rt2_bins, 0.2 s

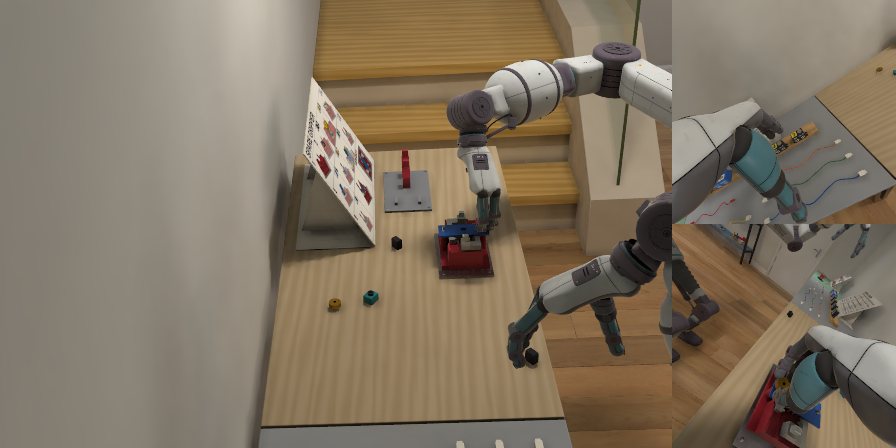R 645 -305 98, 2 0 -100, -5 100 0, 16, tips 22 38 154, 34 73 155, 9 75 154. L 614 432 349, 0 0 -100, -100 0 0, 119, tips 21 14 152, 30 -130 154, 6 -130 154. Base. Camera 873 1467 1257, 5 -84 -54, -100 -2 -7

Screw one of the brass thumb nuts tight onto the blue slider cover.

0 129 128 128 130 130 59 253 128 128 128 128 127 127 128 128 128 128 128 128 128 128 128 0 128 128 128 128 128 128 128 128 128 128 128 128
